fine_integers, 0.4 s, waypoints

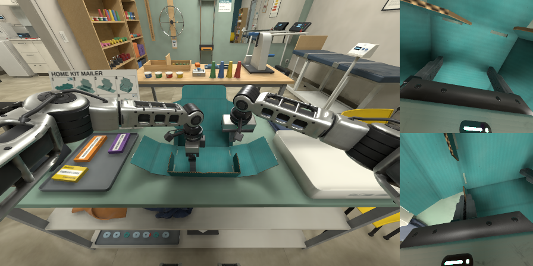R 535 -136 75, 25 0 -97, 1 100 0, 3. L 481 25 15, 0 0 -100, 100 -2 0, 104. Base. Head 0 40. Camera 123 0 449, 77 0 -64, 0 -100 0
53469,-13608,7545,196,28927,-28,293,48100,2471,1478,22404,22003,-21,10351,0,0,0,0,6985

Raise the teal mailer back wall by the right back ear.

49774,-13417,3884,-16,29339,-56,343,48152,2691,82,22187,22252,10,10407,-6,-1,-1,-14,6986
